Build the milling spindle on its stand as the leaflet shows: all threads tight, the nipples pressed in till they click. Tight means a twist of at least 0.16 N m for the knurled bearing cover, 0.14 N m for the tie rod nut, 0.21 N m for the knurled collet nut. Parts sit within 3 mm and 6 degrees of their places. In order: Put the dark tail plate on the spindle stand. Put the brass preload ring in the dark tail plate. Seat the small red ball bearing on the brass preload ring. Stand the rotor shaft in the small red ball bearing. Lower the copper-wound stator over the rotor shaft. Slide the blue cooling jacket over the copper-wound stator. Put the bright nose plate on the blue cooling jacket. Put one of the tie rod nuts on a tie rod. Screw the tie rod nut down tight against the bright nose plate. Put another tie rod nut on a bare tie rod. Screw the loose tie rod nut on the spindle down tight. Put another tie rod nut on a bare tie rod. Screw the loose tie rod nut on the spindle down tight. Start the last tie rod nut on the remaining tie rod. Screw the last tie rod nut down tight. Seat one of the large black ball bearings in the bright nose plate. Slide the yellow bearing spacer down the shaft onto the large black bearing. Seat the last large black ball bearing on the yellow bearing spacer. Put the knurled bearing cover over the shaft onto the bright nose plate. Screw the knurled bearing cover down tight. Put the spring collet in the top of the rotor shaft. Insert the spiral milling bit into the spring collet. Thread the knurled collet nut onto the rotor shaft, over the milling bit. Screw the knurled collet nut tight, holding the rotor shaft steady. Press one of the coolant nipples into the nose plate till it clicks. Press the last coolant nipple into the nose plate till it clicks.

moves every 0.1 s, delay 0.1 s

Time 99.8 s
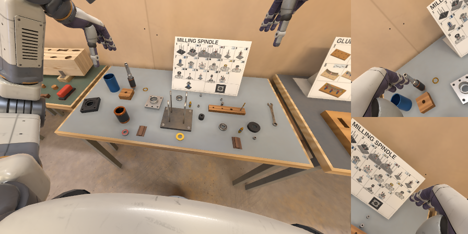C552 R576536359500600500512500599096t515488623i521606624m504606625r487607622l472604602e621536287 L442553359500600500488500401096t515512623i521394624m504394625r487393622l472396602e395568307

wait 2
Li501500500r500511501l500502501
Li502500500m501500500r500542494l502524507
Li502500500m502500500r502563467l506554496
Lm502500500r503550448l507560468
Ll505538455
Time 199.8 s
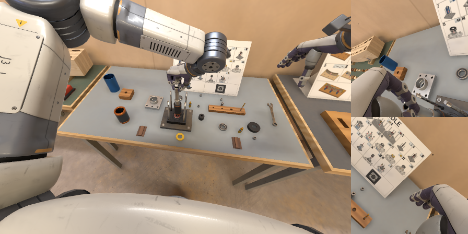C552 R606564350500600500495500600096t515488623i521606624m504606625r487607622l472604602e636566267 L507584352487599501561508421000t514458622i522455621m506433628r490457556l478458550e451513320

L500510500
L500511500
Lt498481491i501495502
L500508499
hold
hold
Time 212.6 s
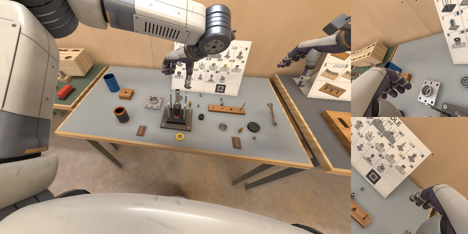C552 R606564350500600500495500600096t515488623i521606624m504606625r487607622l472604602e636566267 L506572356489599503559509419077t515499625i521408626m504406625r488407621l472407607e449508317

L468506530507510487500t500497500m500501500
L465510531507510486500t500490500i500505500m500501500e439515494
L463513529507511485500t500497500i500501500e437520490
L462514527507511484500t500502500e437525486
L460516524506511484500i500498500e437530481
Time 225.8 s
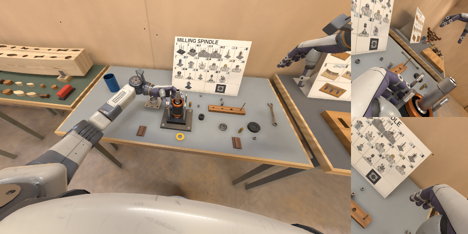C552 R606564350500600500495500600096t515488623i521606624m504606625r487607622l472604602e636566267 L505608354559521422420500440049t514486624i520423626m503422625r487425621l472427609e420601305

L500507499e502502499
L499505500e502501500
Le501501500
L500500499
hold
hold
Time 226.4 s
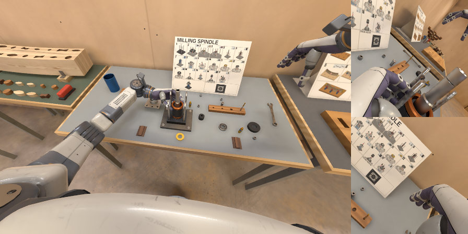C552 R606564350500600500495500600096t515488623i521606624m504606625r487607622l472604602e636566267 L505611354559521422420500440049t514486624i520423626m503422625r487425621l472427609e421603305

L500501500t504472494i500516497m501509499r501504500
Lt501490499i500505499m500503499r500501500
Lt500501500i500499500m500499500r500499500l500499500
Lt499503500i500497500m500497500r500497500l500496500
Lt500504500i500495500m500495500r500495500l500494500
Lt500506500i500492500m500492500r500490500l501490500
Lt501504500i500495500m500496500r500492500l501492500
Lt501502500i501498500r500496500
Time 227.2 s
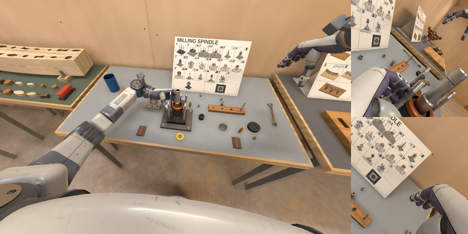C552 R606564350500600500495500600096t515488623i521606624m504606625r487607622l472604602e636566267 L505611355559521422420500440061t514491624i520415626m503415625r487417621l473418609e421603305

Lt501501500l500497500
Lm501500500
hold
Ll500499500
hold
L497500503
L494499508
L490499514
L487500518t500499500
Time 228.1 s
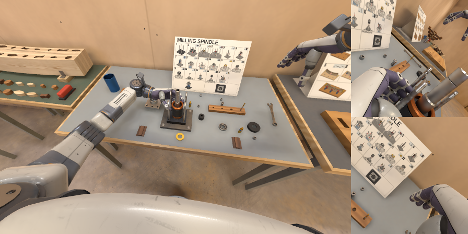C552 R606564350500600500495500600096t515488623i521606624m504606625r487607622l472604602e636566267 L504611356559521422420500440062t515492624i521415626m504415625r487415621l473412609e422602305

L485500520t500499500
L486500519
L489500516
L492500512
L496500506
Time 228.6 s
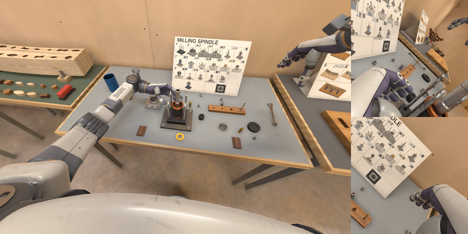C552 R606564350500600500495500600096t515488623i521606624m504606625r487607622l472604602e636566267 L497611365559521422420500440062t515491624i521415626m504415625r487415621l473412609e426597311

hold
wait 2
Lt500502500i500497500m500499500r500501500
Lt500509501i501491501m500494501r500515496l500506501
Lt500516500i502485500m501486501r502538478l504533495
Lt500517498i502486499m502482499r502540459l507548473
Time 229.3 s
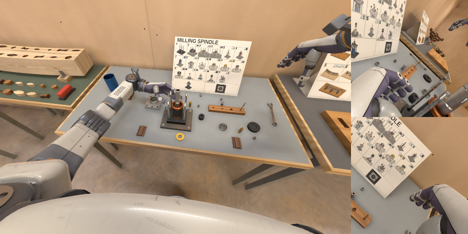C552 R606564350500600500495500600096t515488623i521606624m504606625r487607622l472604602e636566267 L496611367559521422420500440068t515494625i521411626m504413626r487419621l473414610e427596312

Lt500512498i501491499m502486499r501526457l505538454
Li501494499m501492499r501508471l502514459
Lr501501486
Ll500499495
Li500499500r500499497l501500498
